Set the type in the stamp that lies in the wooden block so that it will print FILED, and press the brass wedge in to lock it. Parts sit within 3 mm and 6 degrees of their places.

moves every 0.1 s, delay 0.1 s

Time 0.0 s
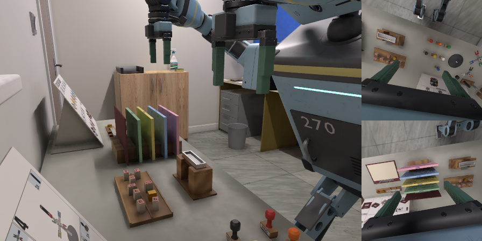C515 R486508476500600500546500411110e541480523 L529516363500600499546499411110e570489305

hold
R501502496
R503506490500500500494e504491497
R505512483e504488495
R506517477500500500495
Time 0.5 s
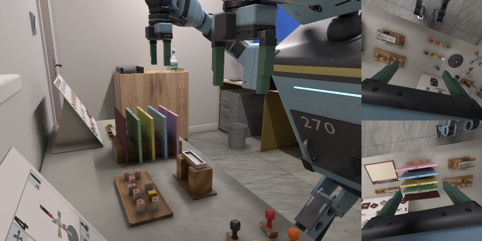C515 R487511472499600500546501411104e542477522 L529516363500600499546499411110e570489305

R507522471
R508524467500500500495
R509526465
R510526465499500500495
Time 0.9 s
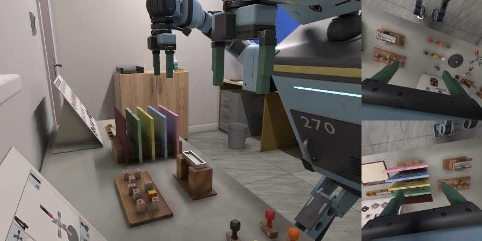C515 R490521459500600501546501411094e539473518 L529516363500600499546499411110e570489305

R510526465
R510526465499500500495
R509526464
R508525465499500500496
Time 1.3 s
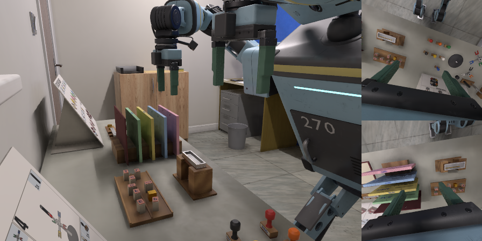C515 R495533444500600501546501411084e534469509 L529516363500600499546499411110e570489305

R508524466
R508523466500500500495
R509524466
R509526466499500501496e478505473
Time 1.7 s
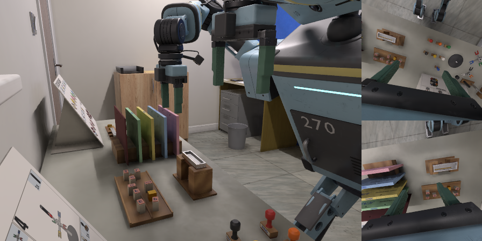C515 R498543429500600501545501411075e527464496 L529516363500600499546499411110e570489305

R508525468e473516480
R506521472499500500500e474520482
R505516477e479517485
R504512483e484516490
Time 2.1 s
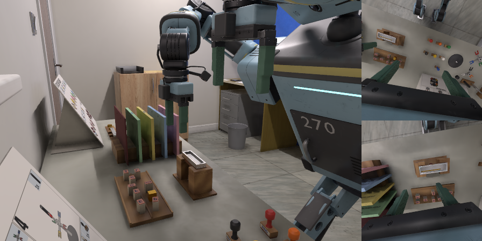C515 R501552417500600501545501411071e516471487 L528516363500600499546499411110e570489305

R502506490e491510495
hold
R500500499
hold
R500500500500500500495
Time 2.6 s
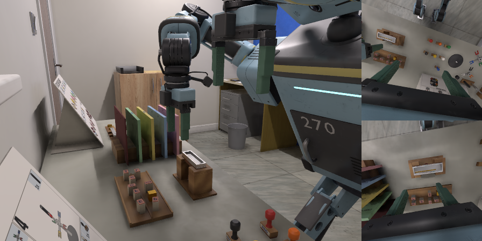C515 R502554414499600500545501411071e514473486 L529516363500600499546499411110e570489305

R497502497
R493505493500500500488e494505493
R488510487500501500500e487514489
R483514482500502500490e483520484
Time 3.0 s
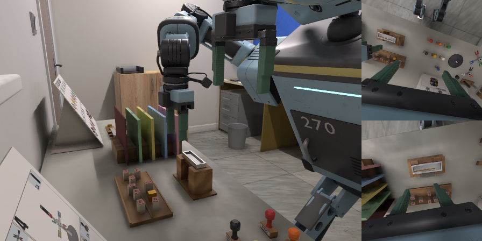C515 R500555412499600500545501411058e511476483 L529516363500600499546499411110e570489305

R478517477500502500500e482522479
R474519474500502500491e482524476
R472519473500502500500e482529475
R472519472499502501493e483533475
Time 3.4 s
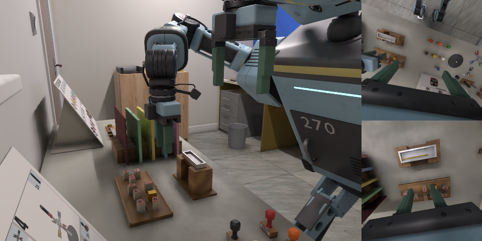C515 R490563402500600501542501409038e503487473 L529516363500600499546499411110e570489305

R475518474499502501500e487529478
R480515478500502500497e491524480
R485511483500501500500e494518483
R489509488e496515490
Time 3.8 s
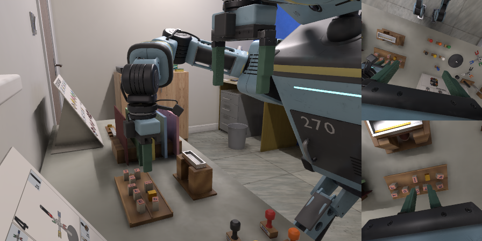C515 R480570392500600501540501408028e498498463 L529516363500600499546499411110e570489305

R493505494e498508495
hold
hold
R500502500
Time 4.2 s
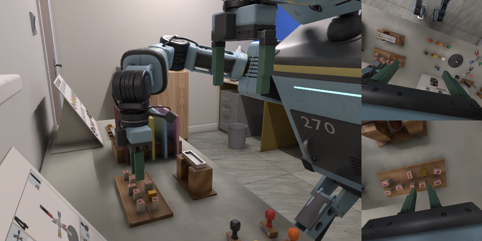C515 R477572390500600500540500408028e498500462 L529516363500600499546499411110e570489305

R499510499e498509498
R499519497e497518498 Le500500500
R498522497500499500500e497521498 Le500500500
R497519498e497518499 Le500500500
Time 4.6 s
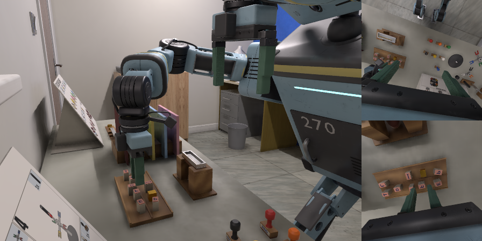C515 R477577389500600500540500408028e497506461 L529516363500600499546499411110e570489305

R498511500e499510501
R499504500e500503501
Re500500500
hold
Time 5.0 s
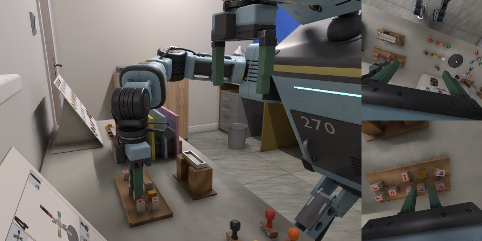C515 R476581389500600500541500409028e496509461 L529516363500600499546499411110e570489305

hold
R500499500
hold
hold
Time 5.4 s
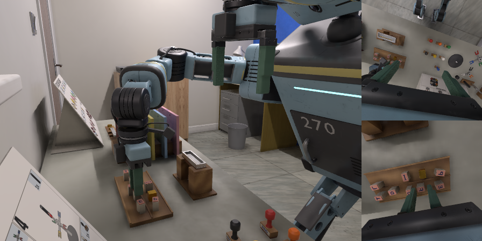C515 R476581389500600500541500409028e496509461 L529516363500600499546499411110e570489305

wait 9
R501500501500500500496
R502500502
R502500503
R501500503
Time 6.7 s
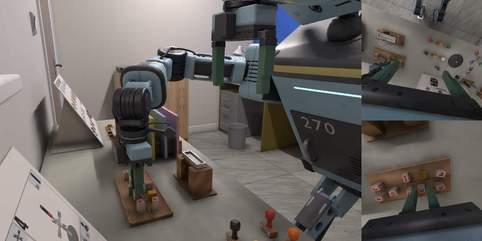C515 R477581389500600500541500409024e496508462 L529516363500600499546499411110e570490305

R501501502
R500503501
R500505501
R500505501
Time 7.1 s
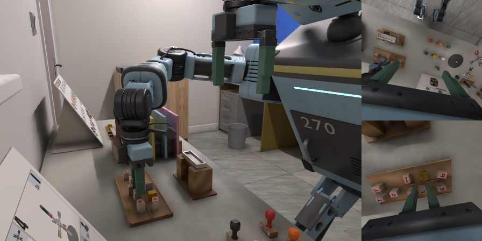C515 R477582390500600500541500409024e496509462 L529516363500600499546499411110e570490305

R501505501
R501504500
hold
hold
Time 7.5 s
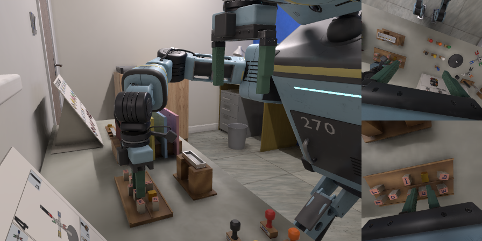C515 R477584390500600500541500409024e496509462 L529516363500600499546499411110e570490305

R500500500
hold
hold
hold
R499500499500500500476
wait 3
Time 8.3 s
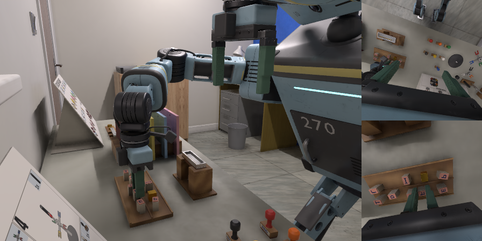C515 R477584390500600500541500409019e496510462 L529516363500600499546499411110e570490305

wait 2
R500494499
R500487499
R500479500
R501476503500502500500
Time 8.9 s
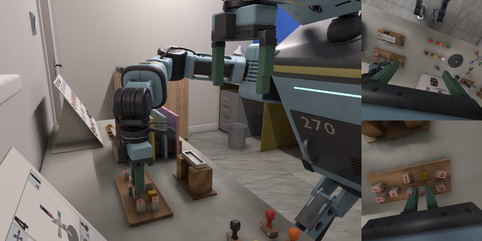C515 R477579390499600500541500409019e496507462 L529516363500600499546499411110e570490305

R506476506500509500500
R510479509500515500500e502491512
R511484510500517500500
R511489510500518500500
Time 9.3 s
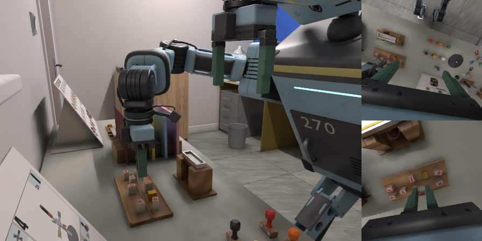C515 R480570393499600500523500403019e498502467 L529516363500600499546499411110e570489305

R512490510500518500500
R512489510500518499500
R512489510500518499500
R512490510500518500500
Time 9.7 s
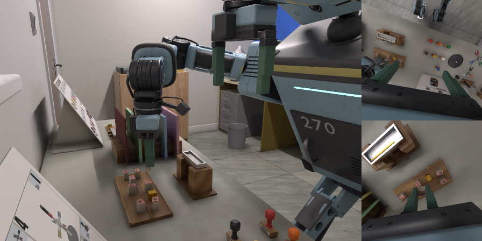C515 R486565397500600500496500400019e499499473 L529516363500600499546499411110e570489305

R512491511501518500500e503496512
R512491511501518500500
R512491512500518500500
R513491512500518500500
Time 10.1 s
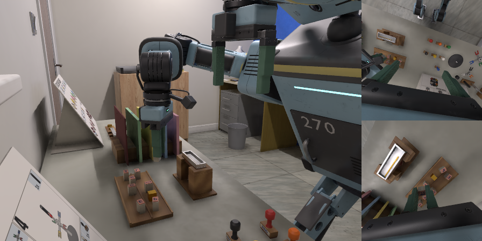C515 R491561402499600501469500405019e501496478 L529516363500600499546499411110e570489305

R514493513500517499500
R514496512500517499500
R513498513500518500500
R513498513500518500500e504501513
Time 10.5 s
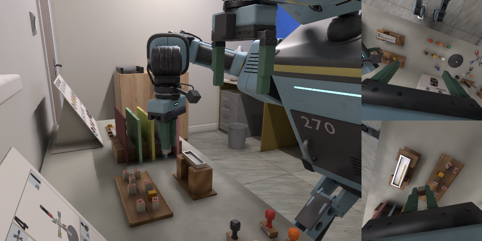C515 R496559407500600500445500416019e503494484 L529516363500600499546499411110e570489305

R514498513500518500500
R515499513500518500500
R516500513500518500500
R515501514500518499500
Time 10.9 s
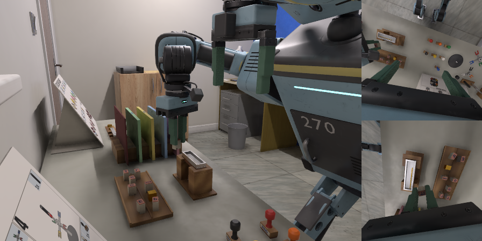C515 R503559413499600500425500434019e505494490 L529516363500600499546499411110e570489305

R515501514500518499500
R514501512500517500500
R511505509500515500500e503504508
R507510506501512500500e500506504
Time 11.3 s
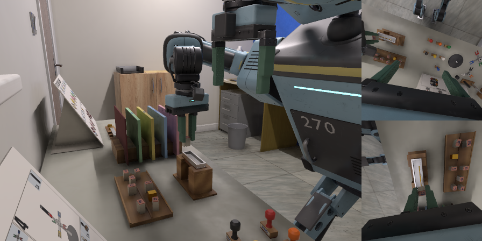C515 R508560418500600500411500455019e507494495 L529516363500600499546499411110e570489305

R503512503501508500500
R501511501500504500500
R500506500
R500502500
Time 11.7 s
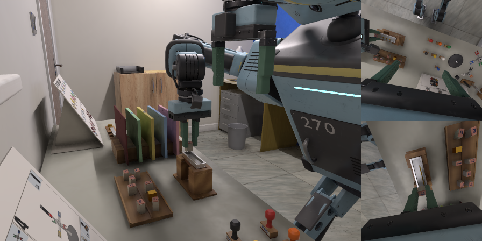C515 R509564419500600501407500462019e507496495 L529516363500600499546499411110e570489305

hold
hold
R499500500500501500500
R498501501
R499501501500500500500
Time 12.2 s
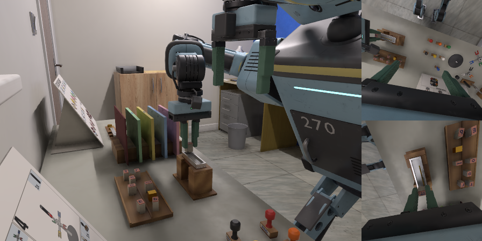C515 R509564419500600500407500463019e507496495 L529516363500600499546499411110e570489305

R499501501
R500501501
hold
hold
hold
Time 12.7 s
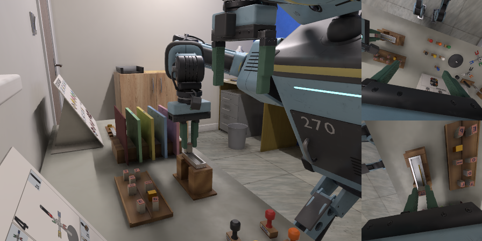C515 R509565419500600500407500463019e507497496 L529516363500600499546499411110e570489305

R499501500
R499502500
R499503500
R500503500
R500505500
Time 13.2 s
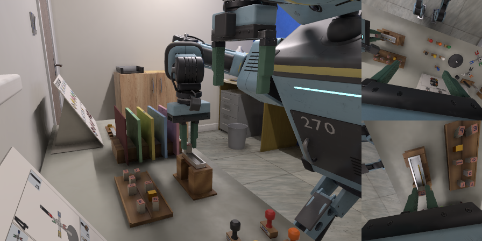C515 R509565419500600500407500463019e507497495 L529516363500600499546499411110e570489305

R500506500
R500504500
R500503501
R499502501
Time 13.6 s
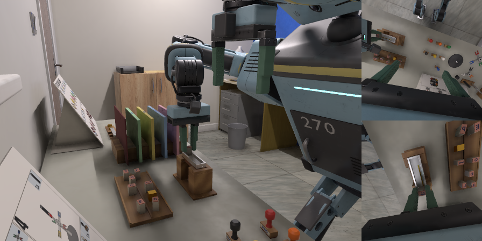C515 R509567419500600500407500463019e507498495 L529516363500600499546499411110e570489305

hold
R498501501
hold
hold
R499501501500500500515
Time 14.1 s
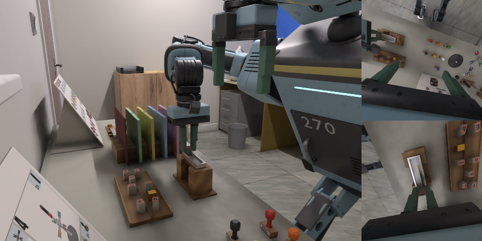C515 R508567419501600500407501462019e507498496 L529516363500600499546499411110e570489305

R499501501500500500508
R499500501
hold
hold
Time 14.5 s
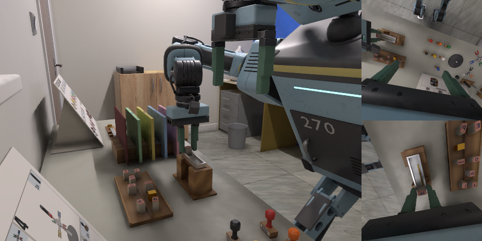C515 R508567420501600500407501463027e507498496 L529516363500600499546499411110e570489305

R500500500
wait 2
R500495500
R500489500
R496485496
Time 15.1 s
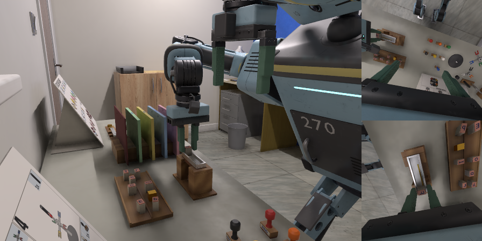C515 R508566420501600500407501462027e507497496 L529516363500600499546499411110e570489305

R492484491
R485490485e494497484
R479498480
R476503478500499500500
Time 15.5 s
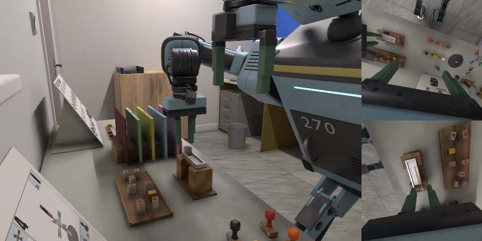C515 R503561415501600500407501462027e505495490 L529516363500600499546499411110e570489305

R475504479
R475506481
R475509482
R476515484500499501500e492510480
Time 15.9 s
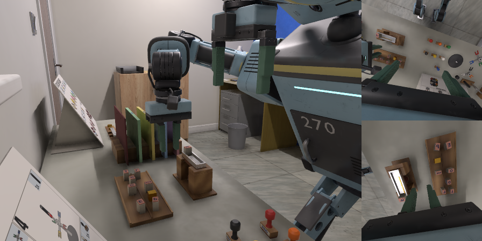C515 R493563406501600500408501462027e502495481 L529516363500600499546499411110e570489305

R477520485
R480523486
R483523488
R490522492
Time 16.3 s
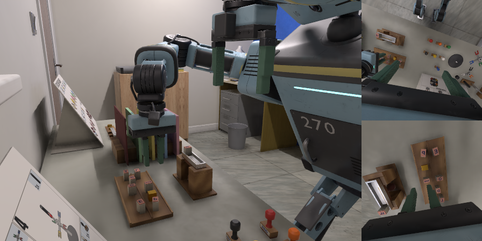C515 R483572400500600501408501461027e499500473 L529516363500600499546499411110e570489305

R496521496
R499517499
R499511500
R500506500
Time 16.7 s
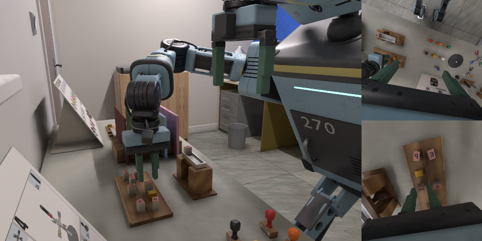C515 R481580398500600501408500461027e498503471 L529516363500600499546499411110e570489305

hold
hold
hold
R501500500
R502501500500501500500
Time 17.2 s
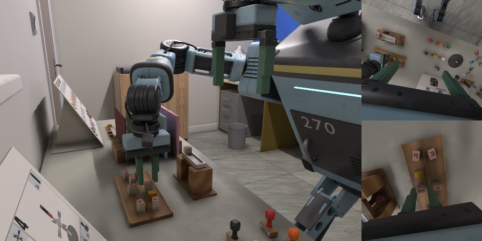C515 R481581398500600500408500461027e498503471 L529516363500600499546499411110e570489305

R502502501
R501502501
R501503501
R501504500
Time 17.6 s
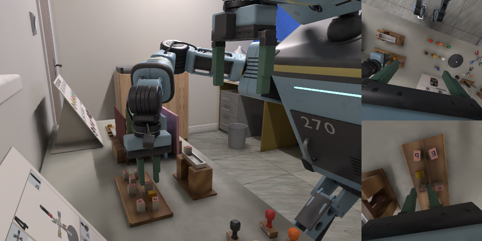C515 R482581399500600500408500462027e498503471 L529516363500600499546499411110e570489305

R500505500
R500505500
R500504499
R500503499
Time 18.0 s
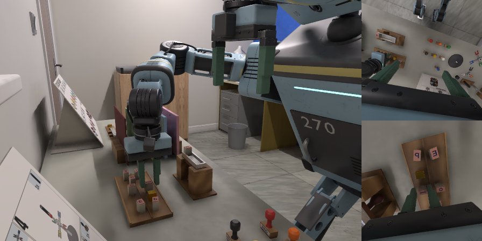C515 R482583399500600500408500462027e498504470 L529516363500600499546499411110e570489305

hold
hold
hold
R499500500
R498500499500500500473
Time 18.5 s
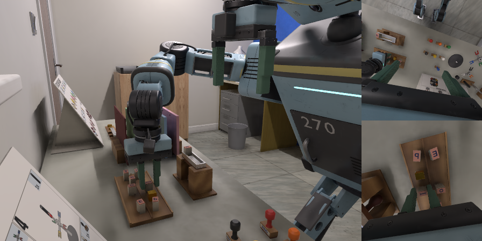C515 R482584398500600500408500462027e498504470 L529516363500600499546499411110e570489305

hold
R500500500
hold
hold
hold
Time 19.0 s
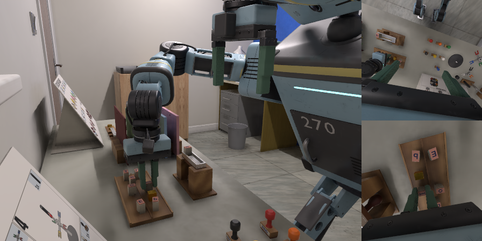C515 R482584398500600500408500462019e498504470 L529516363500600499546499411110e570489305

R500495500
R500489500e501497504
R500483500e501497504
R502479500e502492504
R504475503
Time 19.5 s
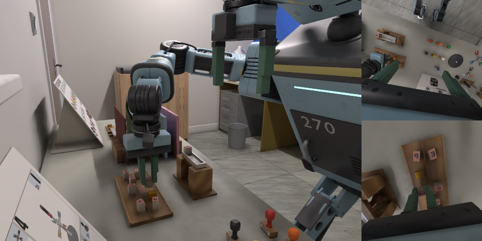C515 R482579398500600500408500462019e498502472 L529516363500600499546499411110e570489305

R508473506
R513476509
R517481511
R518482512
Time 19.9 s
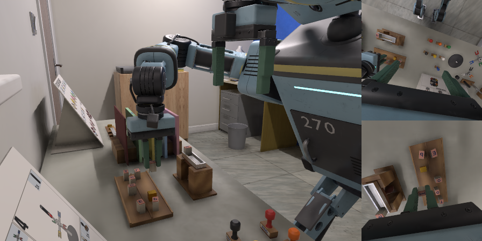C515 R486568401500600500408500462019e500497477 L529516363500600499546499411110e570489305

R518482513
R519484513e506495517
R522488514500501499500e506497516
R523493515e506498516
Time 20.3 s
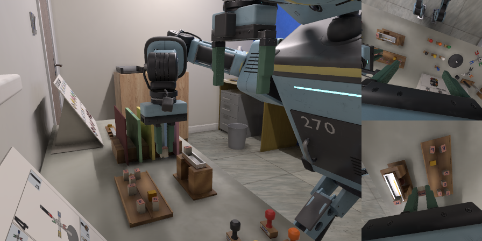C515 R494561407500600500408500462019e503494484 L529516363500600499546499411110e570490305

R524496516e506499516
R525498515e506499515
R524499514e506499513
R519505511e503504509
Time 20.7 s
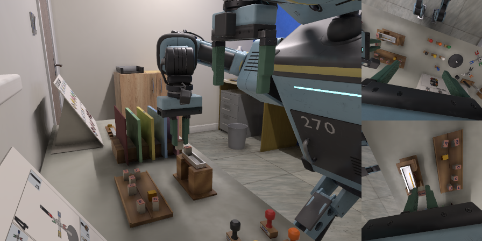C515 R505559413500600500407500462019e506493491 L529516363500600499546499411110e570490305

R511511508
R505511504
R502508501
R501505500
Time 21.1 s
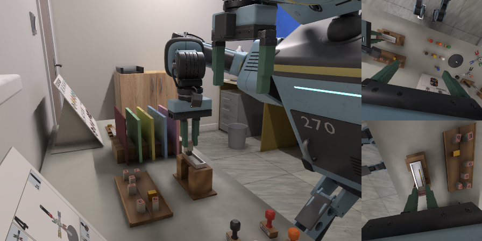C515 R509563416500600500407500463019e506495492 L529516363500600499546499411110e570489305

R500504500
hold
hold
hold
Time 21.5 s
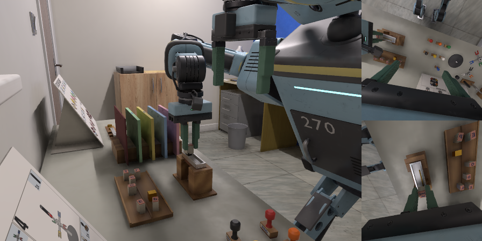C515 R509564416500600500407500463019e506496492 L529516363500600499546499411110e570489305

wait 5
R501501500
hold
R501502501
hold
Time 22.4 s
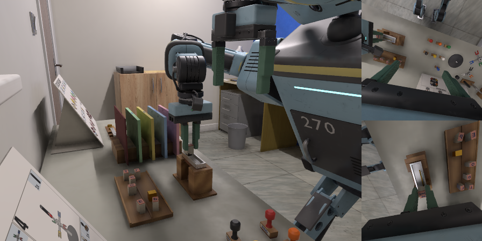C515 R510565416500600500407500463019e506496492 L529516363500600499546499411110e570489305

R501502501
R500502500
R500503500
R500503500
